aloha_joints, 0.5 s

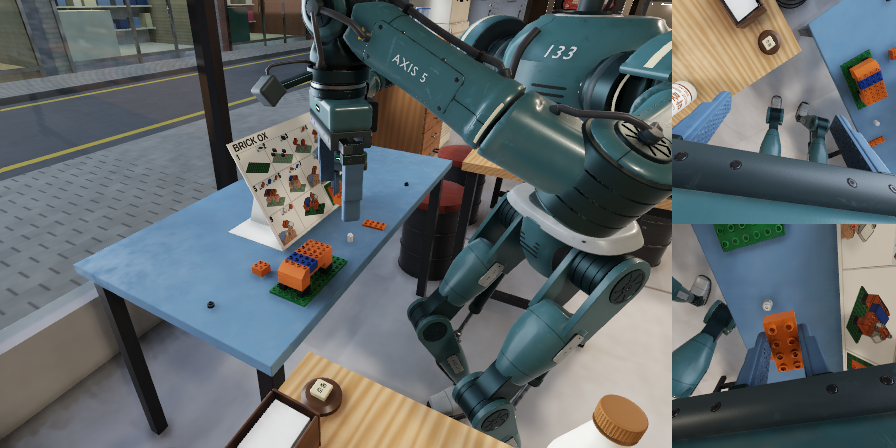R joints 68 64 -87 117 -106 79 10, 378 -270 131, 0 1 -100, 71 -71 -1, 31. L joints 85 30 -61 84 82 -115 51, 512 169 359, 0 0 -100, 0 -100 0, 110. Torso joints 380. Base. Camera 633 614 575, -22 -84 -50, -97 26 0
[1.484, 0.524, -1.071, 1.471, 1.438, -2.016, 0.897, 1.00, 1.183, 1.122, -1.516, 2.050, -1.853, 1.385, 0.166, 0.28, 0.380, 0.000, 0.000, 0.000]

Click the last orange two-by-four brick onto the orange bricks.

[1.484, 0.525, -1.070, 1.471, 1.439, -2.015, 0.897, 1.00, 1.225, 0.778, -1.489, 1.795, -1.843, 1.462, 0.238, 0.00, 0.380, 0.000, 0.000, 0.000]
